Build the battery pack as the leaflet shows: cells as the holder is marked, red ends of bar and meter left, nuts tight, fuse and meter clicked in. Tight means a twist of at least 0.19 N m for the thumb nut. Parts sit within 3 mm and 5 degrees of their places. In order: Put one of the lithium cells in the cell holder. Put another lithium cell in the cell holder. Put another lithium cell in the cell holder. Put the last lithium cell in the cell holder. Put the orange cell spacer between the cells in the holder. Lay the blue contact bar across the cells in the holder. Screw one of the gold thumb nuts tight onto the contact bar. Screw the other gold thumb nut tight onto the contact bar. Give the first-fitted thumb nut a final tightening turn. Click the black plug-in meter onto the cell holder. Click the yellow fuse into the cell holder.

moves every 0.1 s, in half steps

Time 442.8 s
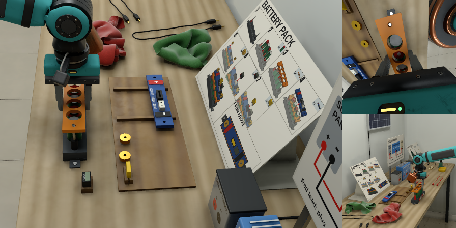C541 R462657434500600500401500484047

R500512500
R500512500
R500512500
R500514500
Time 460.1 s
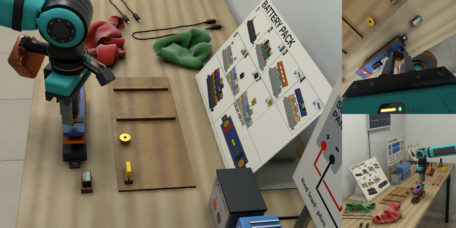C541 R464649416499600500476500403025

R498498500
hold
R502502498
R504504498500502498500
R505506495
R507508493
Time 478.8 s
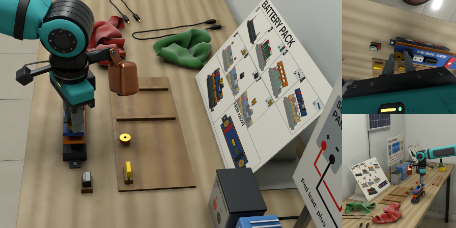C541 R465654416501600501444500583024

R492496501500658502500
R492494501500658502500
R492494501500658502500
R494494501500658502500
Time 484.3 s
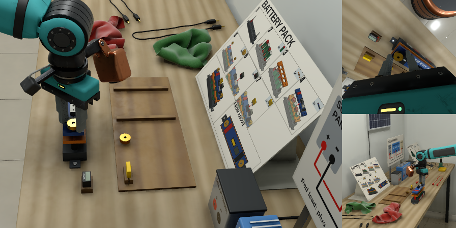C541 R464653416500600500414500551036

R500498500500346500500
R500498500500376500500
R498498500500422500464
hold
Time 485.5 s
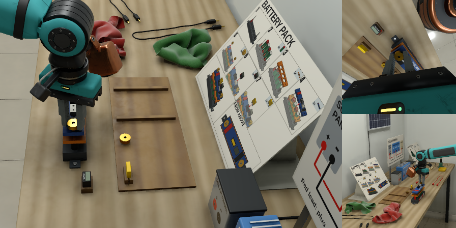C541 R465653416500600500406500534023

R494496501500656502500
R496496500500658502500
R496496500500658502500
R496496499500658500500
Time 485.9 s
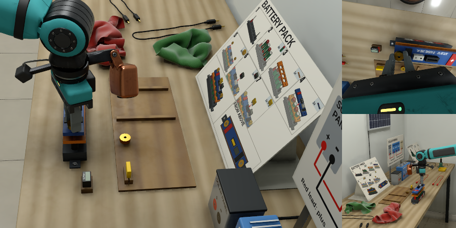C541 R465653416500600500460500592023

R496496500500658500500
R496496500500660500500
R496496499500660500500
R496496499502658500500
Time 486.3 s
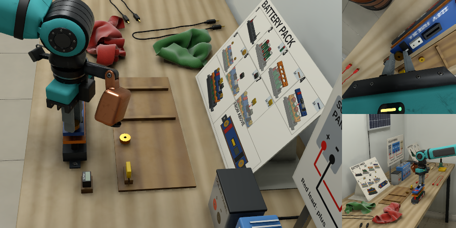C541 R465653416500600500540500592023

R496496499502658500500
R496496499502658500500
R496496500500658502500
R496496500500658502500
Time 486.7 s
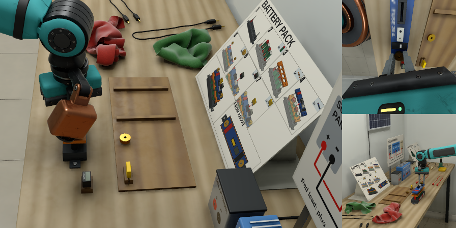C541 R465653416501600500590499544023

R496496500500658502500
R496496500500658502500
R496496500502658502500
R496496500502658502500
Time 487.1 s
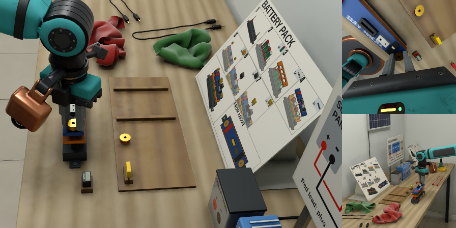C541 R465653416501600500589499455023

R496496500502658502500
R496496500502658502500
R496496500502630502500
R496496500502586502500
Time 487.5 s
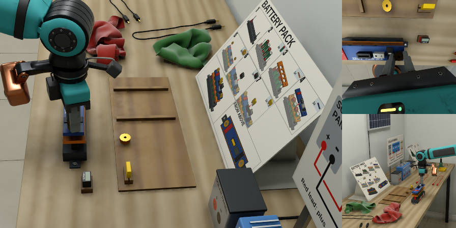C541 R465653416500600500534499406023

hold
R496496500502520500500
hold
hold
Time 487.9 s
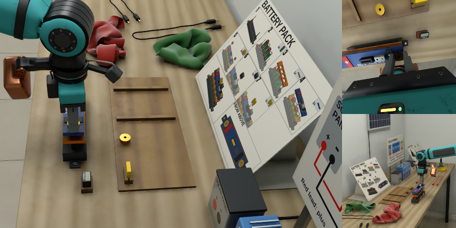C541 R465653416500600500522500403023

hold
R498498500500500500500
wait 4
R498498500500500500515
R498498500500500500513
hold
hold
hold
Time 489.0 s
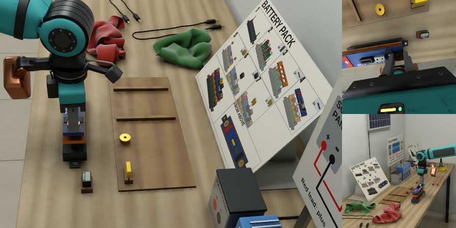C541 R465653416501600500522500402024

hold
R498498500500482500500
R496496500500438500500
R496496500500396500500
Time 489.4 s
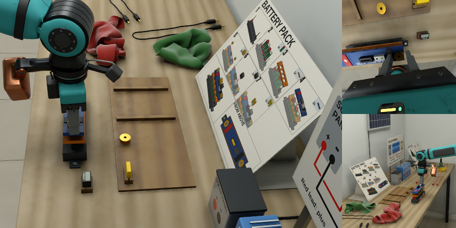C541 R465654416500600500530500405036

R496494500500364500500
R496494500500352500500
R498496500500346500500
R498496500500346500500
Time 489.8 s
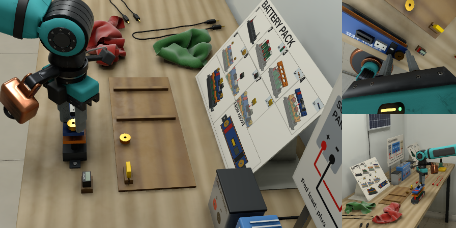C541 R465653416500600500586500449036

R498498498500344500500
R498498498500344498500
R498498500500344498500
R498498500500344498500
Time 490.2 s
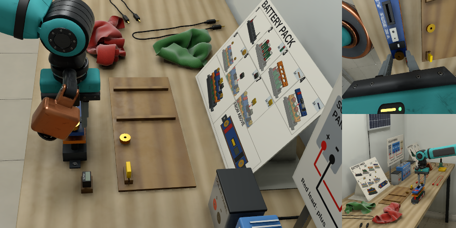C541 R465653415500600501596500528036

R498498502500344498500
R498498500500344498500
R498498500500344498500
R498500500500346498500
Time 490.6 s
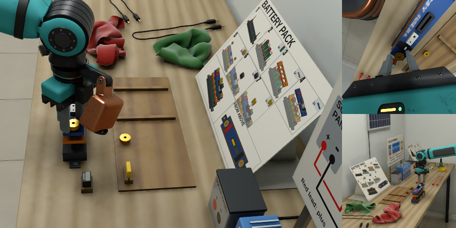C541 R465653416500600500546500589036

R498500500500346498500
R498500500500344500500
R500498500500344500500
R500498500500344500500
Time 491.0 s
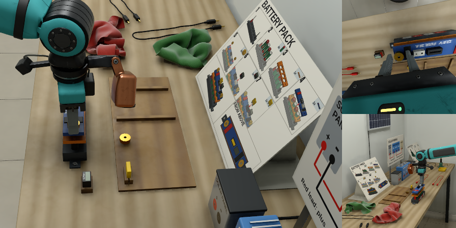C541 R465653416500600500467500594036

R500496500500344500500
R498496500500344500500
R496496500500344500500
R496498500500344500500
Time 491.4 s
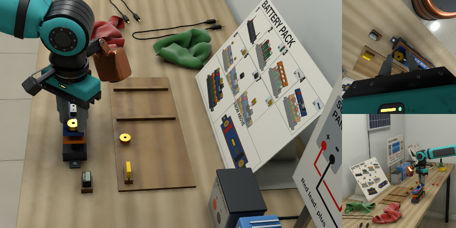C541 R465653416500600500408500540036

R496498500500362500500
R498500500502404500500
R500500500502446500464
hold
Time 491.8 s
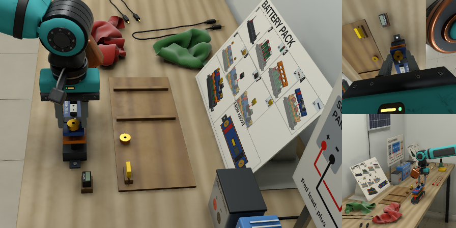C541 R465653416500600500402500481030

hold
hold
R496500499500518500500
R496498499500560500500
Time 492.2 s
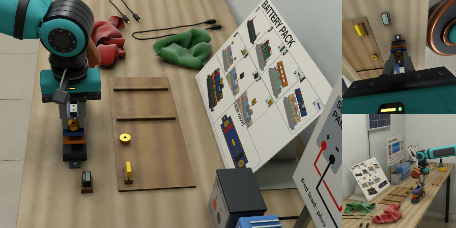C541 R465653416500600501402500479023

R496498500500604500500
R496498499500634502500
R496498499500650502500
R496498499500654502500
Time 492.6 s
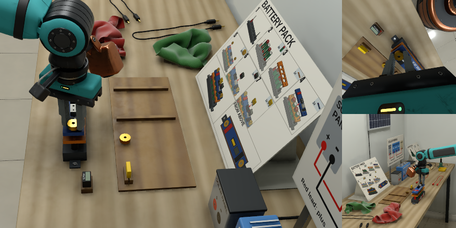C541 R465653416501600500407500536023

R494498499500656502500
R494498499500658502500
R494496501500658502500
R494498499500658502500
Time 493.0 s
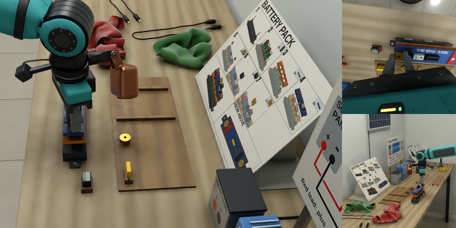C541 R465653416501600500462500593023

R494498499500658502500
R494498499500658502500
R494498499500658502500
R496498499500658502500
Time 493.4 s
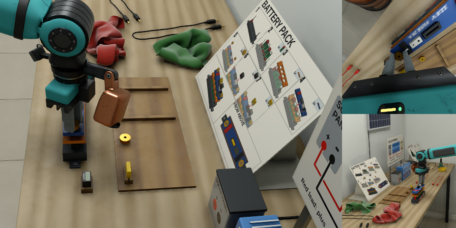C541 R465653416501600500542500591023

R496498499500658502500
R496498499500658502500
R496498499500658500500
R496498499500656500500
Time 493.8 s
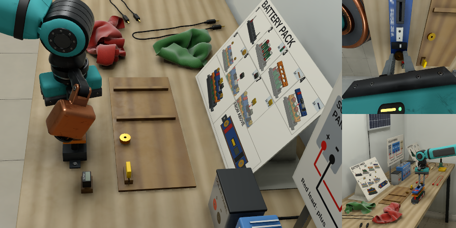C541 R465653415501600500595499532023

R496498499500656500500
R496498500502658500500
R496498500502658500500
R496498500502658500500
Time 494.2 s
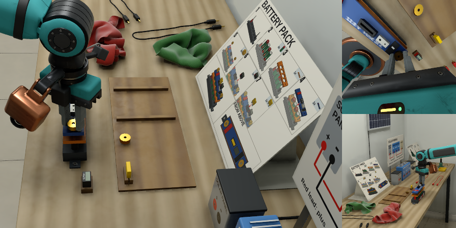C541 R465653416501600500593499462023

R496498500502658502500
R496498500502644502500
R496498500502604502500
hold
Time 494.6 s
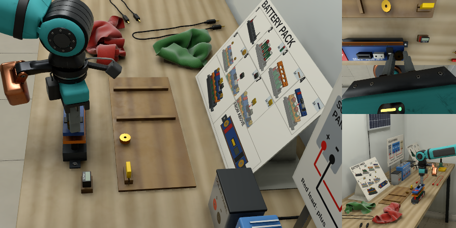C541 R465653416501600500538499408023

hold
hold
hold
hold
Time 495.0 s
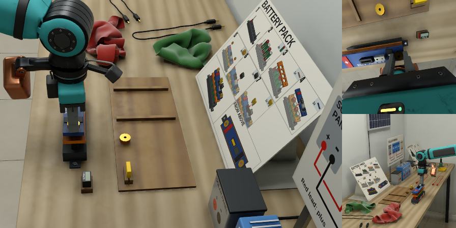C541 R465653416501600500522500402023

R498498500500500500500
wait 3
R498498500500500500517
hold
hold
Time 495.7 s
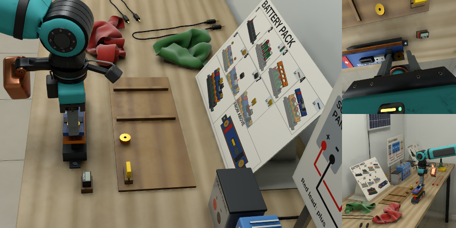C541 R465654416501600500522500402040

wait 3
R498482502500498500500
R498466502500492500500
R503460506502472500500
R511464509502450500500
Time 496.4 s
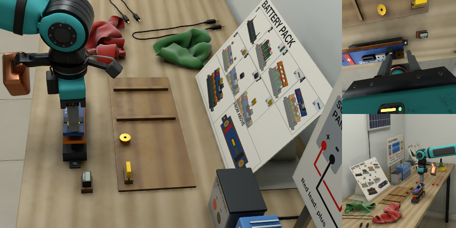C541 R465650416500600500526500403040

R520476514500422500500
R526486517500404500500
R530494516500390500500
R532498516500386500500
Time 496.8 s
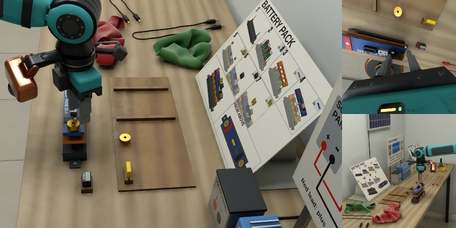C541 R469647418500600501565500424040

R534504514500384500500
R534506516500384500500
R536510518500384500500
R538514517500382498500
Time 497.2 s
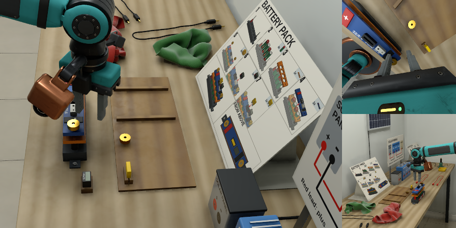C541 R474649420499600501597501475040

R536516518502382498500
R536518516502382498500
R536520516502384498500
R536522516500384498500
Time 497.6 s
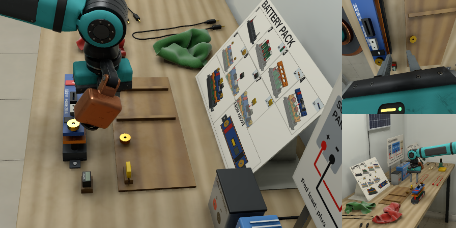C541 R479651423499600501596500528040

R536526514500384498500
R536530514500382498500
R534534514500382498500
R534538516500382498500
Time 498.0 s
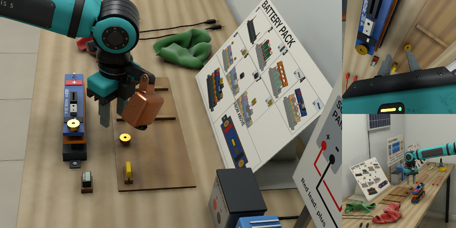C541 R486656425499600500556500583040

R532544518500386498500
R530548516502392500500
R522556513502412500500
R513558510502436500500
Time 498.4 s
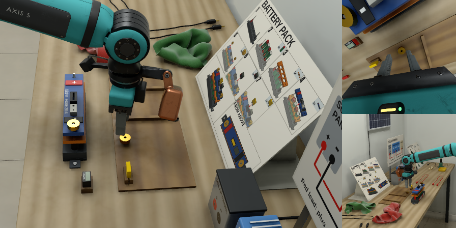C541 R491663428499600500502500600040

R505544507
R500524504500482498500
hold
hold
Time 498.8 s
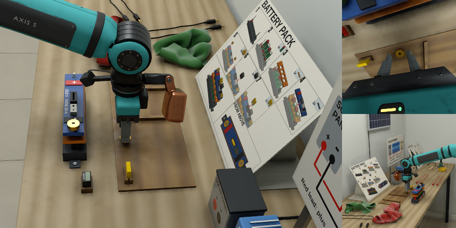C541 R491669428500600500485500599040

hold
hold
R502510502
R505520505
R507530505
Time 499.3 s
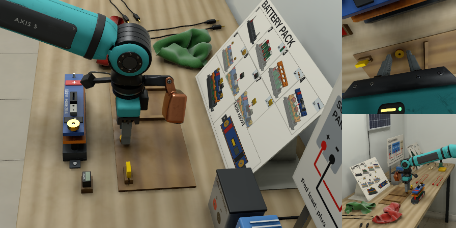C541 R492671429500600500485500599040

R505532505
R502524504
hold
hold
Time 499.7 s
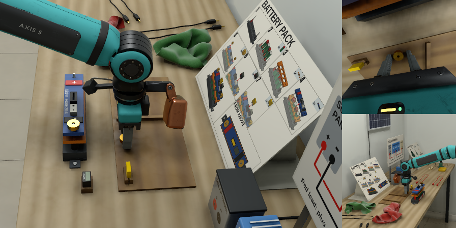C541 R493675429500600500485500599040

hold
R498498500500500500460
hold
hold
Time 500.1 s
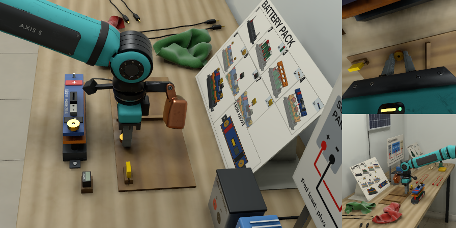C541 R493675429500600500485500599025

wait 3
R496478499500494500500
R492458501500486500500
R485440510500462500500
R477432523500436500500
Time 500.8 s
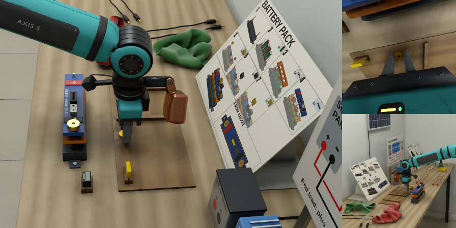C541 R492672429500600500482500598025

R470434534500412500500
R463436541500398500500
R457442544500390500500
R453446544502388500500
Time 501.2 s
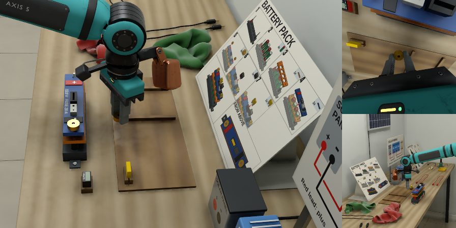C541 R487661435500600500436500576025

R451452542502386500500
R453456542502386500500
R455458540500386500500
R457462542500386500500
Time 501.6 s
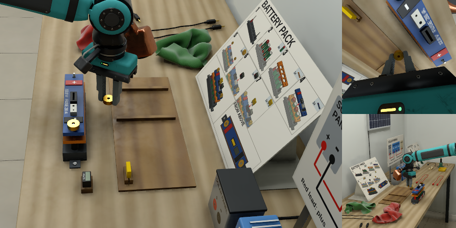C541 R481655441500600500406500534025

R455466542500386500500
R453470544500386502500
R453474544500386502500
R453478542500386502500
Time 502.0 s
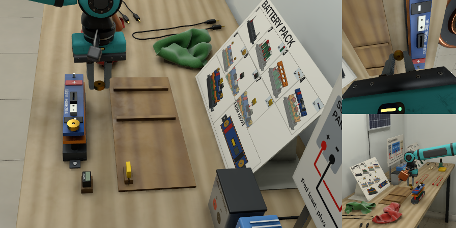C541 R474650448500600500405500468025

R453480540500384500500
R450482538500384500500
R450482536500384500500
R452484536500386502500
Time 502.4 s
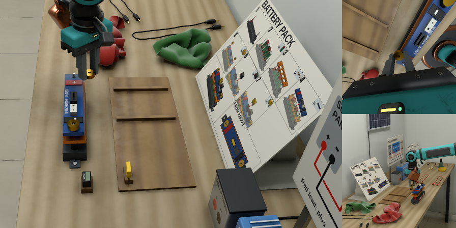C541 R466647454500600500441500419025

R456490536500390502500
R460496535500396502500
R465508530500414500500
R473518524500436500500
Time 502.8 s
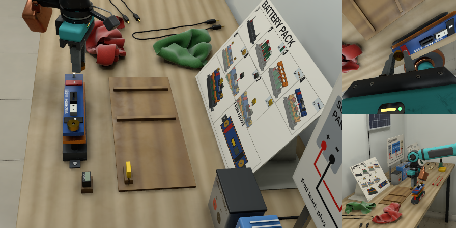C541 R460647459500600500492500400025

R482518514500462500500
hold
hold
hold
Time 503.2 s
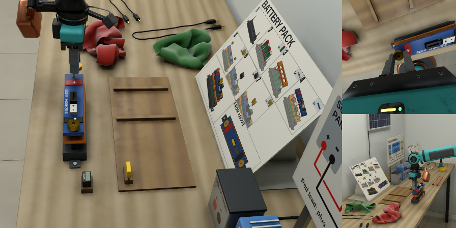C541 R458649461500600500509500400025

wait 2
R498498498
R496502497500498500500
R493504495
R493508495
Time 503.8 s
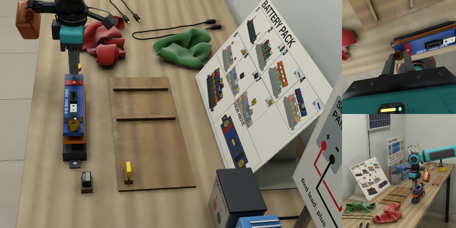C541 R458650461500600500510500400025

R493510495
R496510497
R496512497
R496512497
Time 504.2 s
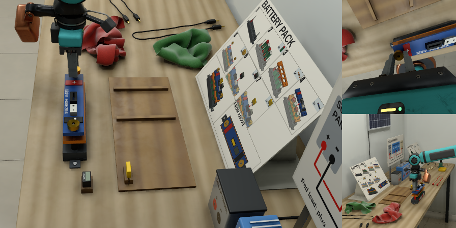C541 R457652460500600500510500400025

R496514499
R496518499
R498498498500500500500
hold
hold
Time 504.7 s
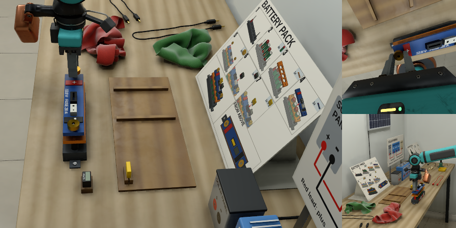C541 R457652460501600500510500400025

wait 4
R496496499500500502500
R494496499
R494498499
R496502500
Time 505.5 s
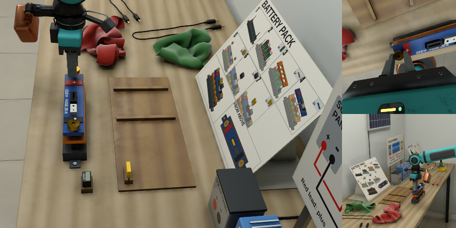C541 R457651460500600500510500400025

R498506500
R500510500
R500512498
R500512498
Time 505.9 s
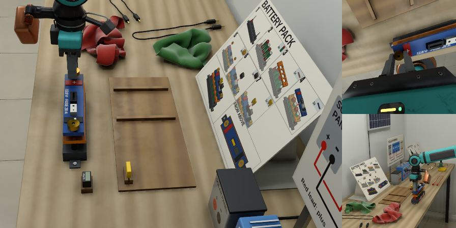C541 R457653460499600500510500400025

R500508498
R500506498
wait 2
R500506500500546500500
R498506500500594500500
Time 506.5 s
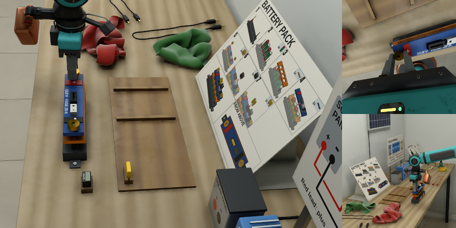C541 R457653460499600500507500400025

R498506502500634500500
R500506502500650500500
R500506500500656500500
R500506498500660500500
